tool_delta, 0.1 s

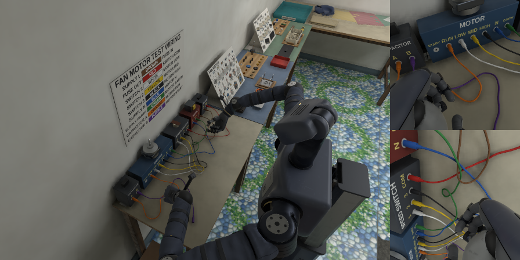R 78 1019 1045, -83 8 -55, 4 100 8, 11, tips 17 29 106, 17 65 108, 7 44 74, -10 41 66, -21 38 59. L -64 1085 654, 27 90 34, 87 -8 -49, 12, tips 17 -28 106, 18 -66 108, 6 -44 74, -10 -40 66, -21 -39 59. Camera 1166, 1 70 71, 100 -1 0

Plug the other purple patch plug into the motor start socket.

R500500500t500500500i500500500m499500500r500500500l500500500 L497507501494499516499t500500500i500500500m500500500r500500500l500500500
